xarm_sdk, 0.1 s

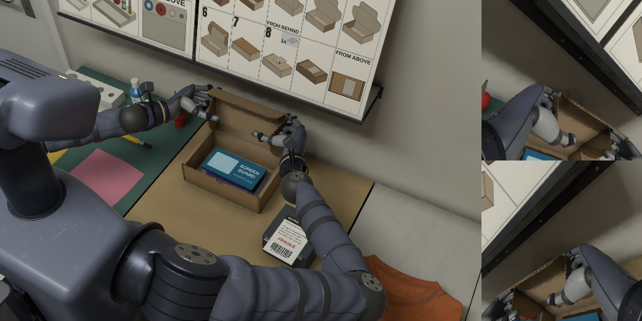R 638 -71 190, 33 92 -21, 94 -33 0, 53, tips 15 0 125, 15 93 125, 6 43 74, -10 40 66, -21 39 59. L 637 81 190, 35 -91 -21, -94 -35 0, 54, tips 15 0 124, 15 -93 125, 6 -44 74, -10 -40 66, -21 -39 59. Base. Camera -189 -482 1135, 56 34 -76, 50 -87 -2
right.set_servo_cartesian([637.9, -71.5, 190.1, 178.7, -77.8, 71.8])
right.set_gripper_position(472)
right.move_thumb(15.4, 0.1, 124.8)
right.move_index(15.0, 93.4, 125.4)
right.move_middle(6.4, 43.4, 74.4)
right.move_ring(-9.9, 40.4, 66.0)
right.move_little(-21.3, 39.2, 59.2)
left.set_servo_cartesian([636.8, 80.8, 190.0, -180.0, -78.0, -69.3])
left.set_gripper_position(474)
left.move_thumb(15.2, -0.2, 124.3)
left.move_index(15.2, -93.3, 125.1)
left.move_middle(6.2, -44.1, 74.2)
left.move_ring(-9.6, -40.2, 66.4)
left.move_little(-21.2, -39.4, 59.3)
base.move(0.0, 0.0, 0.0)

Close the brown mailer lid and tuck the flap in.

right.set_servo_cartesian([637.3, -69.4, 190.2, 178.6, -77.8, 71.9])
right.move_thumb(15.4, 0.4, 124.8)
right.move_index(15.0, 93.8, 125.4)
right.move_middle(5.5, 43.4, 74.4)
right.move_ring(-10.0, 40.6, 66.0)
right.move_little(-21.0, 39.2, 59.2)
left.set_servo_cartesian([636.1, 78.8, 189.8, -179.9, -78.0, -69.3])
left.set_gripper_position(472)
left.move_thumb(15.1, 0.1, 124.3)
left.move_index(15.1, -93.5, 125.1)
left.move_middle(6.2, -44.2, 74.7)
left.move_ring(-9.5, -40.1, 66.3)
left.move_little(-21.0, -39.4, 59.4)
base.move(0.1, 0.0, 0.0)
